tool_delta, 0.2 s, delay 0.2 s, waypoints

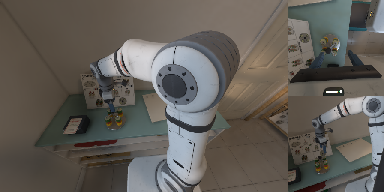R -181 422 376, 0 100 0, 22 0 -98, 80. Base. Camera 671, 0 69 73, 100 0 0

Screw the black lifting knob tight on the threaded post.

R524537482499500500500 B500500500
